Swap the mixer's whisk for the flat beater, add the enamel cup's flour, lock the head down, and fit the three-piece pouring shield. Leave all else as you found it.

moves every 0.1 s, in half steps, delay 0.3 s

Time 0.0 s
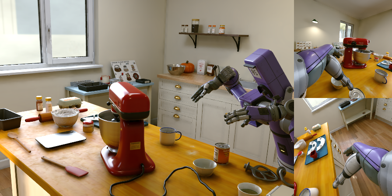C514 R575598673436563457472533590096t515488623i521606624m504606625r487607622e645591730 L593594545437564545577543547096t515512623i521394624m504394625r487393622e673629492

hold
R500496500e506492501 L500496500
R501488502e517476500 L500486500e498490501
R501476502e526458498 L503474500e498480504
R502464499e523446498 L503464500e498470504
R502454499e520442497 L500454500e496462505
R500444500498500501500e518438497 L500444500e491454504
R500446500e515442497 L501446502498500501500e495454504
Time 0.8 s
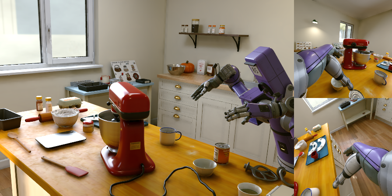C514 R575594674435563457472533590096t515488623i521606624m504606625r487607622e648586730 L593590545437564545577543547096t515512623i521394624m504394625r487393622e672627492

R501454502e509448498 L500454500e500458503
R500458500e507452500 L500458500e502462503
R500458500e507450500 L500458500e502460503
R500454500e507448500 L500454500e502458503
R501458502e507450500 L500458500e505460504
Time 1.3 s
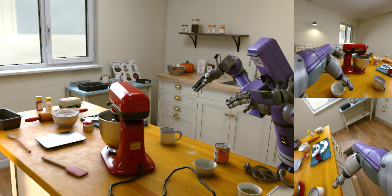C514 R576581674435562456472534590096t515488623i521606624m504606625r487607622e652571729 L593577545437563544577544546096t515512623i521394624m504394625r487393622e671615493

R500458500e506450501 L501458502e506460505
R500454500e506448501 L501454502501500502500e506456505
R500452500500500503500e506448501 L500452500e506456505
R502458499e506450501 L502458499e508460507
R502458499e504448502 L502458499e508458507
